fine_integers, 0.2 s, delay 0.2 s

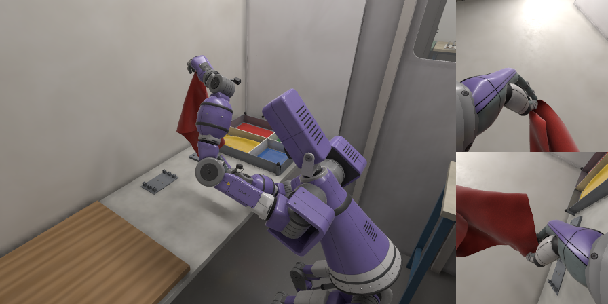R 618 26 1039, 81 55 22, 56 -83 0, 0, tips 16 42 123, 21 54 125, 5 49 124, -13 48 121. L 621 20 1450, 79 -40 -47, -49 6 -87, 0, tips 17 -44 122, 21 -57 125, 4 -55 124, -12 -53 122. Base. Camera -150 844 1760, 52 -68 -52, -80 -60 -2
61800,2615,103946,-16410,-5061,-20590,0,1587,4241,12298,2096,5416,12452,458,4893,12439,-1255,4765,12143,62122,1984,145031,-14039,18960,-12598,0,1680,-4389,12180,2130,-5651,12492,409,-5530,12365,-1247,-5284,12167,0,0,0

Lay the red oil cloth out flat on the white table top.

61210,-1455,105526,-16625,-6758,-20633,0,1736,5766,11662,2020,4490,12079,484,4498,12270,-1255,4757,12143,62256,5861,144717,-15010,18812,-13374,0,1754,-5531,11665,2007,-4706,12161,426,-5283,12247,-1248,-5279,12168,1,14,0
